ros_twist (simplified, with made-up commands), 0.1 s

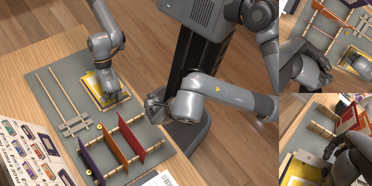R 398 -99 56, 0 0 -100, 47 88 0, 7, tips 17 29 108, 25 61 109, 6 45 64, -13 42 57. L 432 85 257, -50 -79 -36, -34 -20 92, 5, tips 17 -36 124, 24 -58 124, 6 -58 124, -14 -58 121. Camera 903 357 1091, -47 -31 -83, -63 77 6

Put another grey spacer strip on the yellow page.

right_twist: {linear: {x: 0.002, y: 0.000, z: -0.020}, angular: {x: 0.00, y: 0.00, z: 0.00}}
right_gripper: {position: 0.000}
right_thumb: {thumb_x: 0.000, thumb_y: 0.000, thumb_z: 0.000}
right_index: {index_x: 0.000, index_y: 0.000, index_z: 0.000}
right_middle: {middle_x: 0.000, middle_y: 0.000, middle_z: 0.000}
right_ring: {ring_x: 0.000, ring_y: 0.000, ring_z: 0.000}
left_twist: {linear: {x: 0.000, y: 0.000, z: 0.000}, angular: {x: 0.00, y: 0.00, z: 0.00}}
left_gripper: {position: 0.005}
left_thumb: {thumb_x: 0.000, thumb_y: 0.000, thumb_z: 0.000}
left_index: {index_x: 0.000, index_y: 0.000, index_z: 0.000}
left_middle: {middle_x: 0.000, middle_y: 0.000, middle_z: 0.000}
left_ring: {ring_x: 0.000, ring_y: 0.000, ring_z: 0.000}
